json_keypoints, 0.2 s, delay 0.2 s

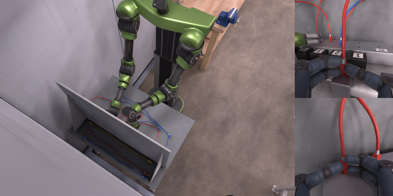R 575 -118 902, 13 25 -96, -4 97 25, 3, tips 0 -10 127, 12 10 130, -12 12 133. L 575 68 1085, 13 -26 -96, 12 96 -24, 4, tips 0 9 127, 12 -11 131, -12 -12 132. Base. Camera 900 476 2692, -34 -25 -91, -54 84 -3
{"right": {"points": [558.4, -147.8, 1017.2, 575.1, -128.9, 899.3, 574.1, -106.3, 905.1], "thumb": [0.0, -9.8, 127.0], "index": [11.5, 10.0, 130.3], "middle": [-11.5, 11.5, 133.1]}, "left": {"points": [559.6, 98.9, 1200.3, 576.6, 79.3, 1082.5, 573.9, 56.6, 1088.3], "thumb": [0.0, 9.3, 126.7], "index": [11.5, -11.3, 131.1], "middle": [-11.5, -11.5, 132.3]}, "base": [0.0, 0.0, 0.000]}

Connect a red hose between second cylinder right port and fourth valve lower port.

{"right": {"points": [558.4, -147.1, 1017.3, 575.6, -133.1, 898.2, 574.1, -100.5, 906.6], "thumb": [0.0, -19.8, 129.1], "index": [11.5, 19.0, 130.3], "middle": [-11.5, 18.5, 130.1]}, "left": {"points": [561.4, 98.9, 1200.4, 579.8, 84.4, 1081.4, 575.7, 51.2, 1089.8], "thumb": [0.0, 20.4, 128.7], "index": [11.5, -19.3, 130.1], "middle": [-11.5, -18.5, 130.2]}, "base": [-0.3, 0.0, 0.000]}
